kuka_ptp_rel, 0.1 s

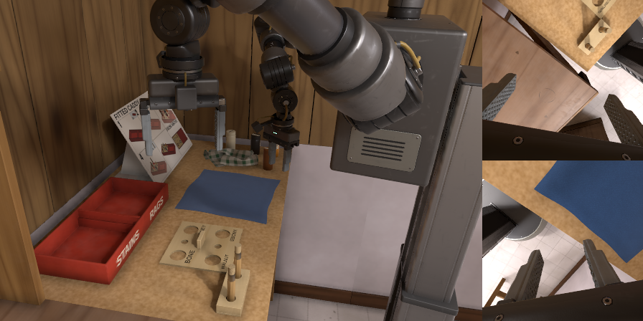R joints 92 25 -119 140 -70 -20 143, 322 -200 170, 0 0 -100, 85 -52 0, 51. L joints 142 48 -122 138 -71 29 -59, 369 310 418, 1 0 -100, -81 -58 -1, 110. Torso joints 912. Base. Camera 64 867 683, 31 -85 -42, -94 -35 3

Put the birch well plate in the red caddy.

R: PTP_REL {A1 -0.04, A2 0.20, A3 0.02, A4 -0.19, A5 0.07, A6 0.08, A7 -0.39}
L: PTP_REL {A1 -0.14, A2 -0.17, A3 -0.01, A4 -0.21, A5 0.03, A6 -0.03, A7 -0.05}
SET_base({forward 27.5, left -0.2, turn_left -0.82})
